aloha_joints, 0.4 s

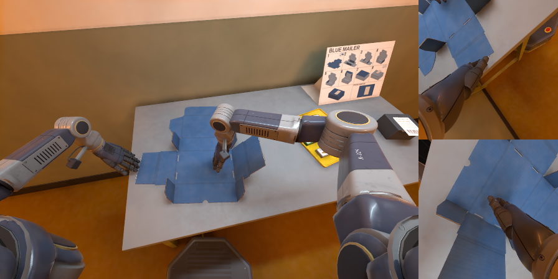R joints 18 76 -100 81 74 -86 -21, 439 -107 73, -4 -71 -70, 5 70 -71, 29, tips 55 104 74, 27 144 97, 5 151 104, -18 145 98, -39 120 88. L joints 72 72 -99 79 83 -75 -75, 424 408 42, -5 46 -89, -11 88 46, 25, tips 56 -104 74, 26 -142 100, 4 -147 108, -17 -145 97, -39 -121 88. Torso joints 602. Base. Head 0 53. Camera 103 2 656, 61 0 -79, 0 -100 0
[1.250, 1.256, -1.724, 1.383, 1.447, -1.317, -1.305, 0.26, 0.056, -0.104, 0.074, 0.026, -0.142, 0.100, 0.004, -0.147, 0.108, -0.017, -0.145, 0.097, -0.039, -0.121, 0.088, 0.312, 1.330, -1.739, 1.412, 1.296, -1.502, -0.362, 0.30, 0.055, 0.104, 0.074, 0.027, 0.144, 0.097, 0.005, 0.151, 0.104, -0.018, 0.145, 0.098, -0.039, 0.120, 0.088, 0.602, 0.000, 0.000, 0.000, 0.001, 0.920]

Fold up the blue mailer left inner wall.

[1.275, 1.199, -1.698, 1.270, 1.567, -1.308, -1.479, 0.34, 0.056, -0.104, 0.074, 0.026, -0.144, 0.096, 0.004, -0.164, 0.087, -0.017, -0.145, 0.097, -0.040, -0.123, 0.085, 0.272, 1.327, -1.757, 1.371, 1.297, -1.525, -0.357, 0.33, 0.055, 0.104, 0.075, 0.027, 0.143, 0.097, 0.001, 0.159, 0.094, -0.018, 0.145, 0.098, -0.040, 0.123, 0.085, 0.600, 0.000, 0.000, 0.000, 0.001, 0.919]
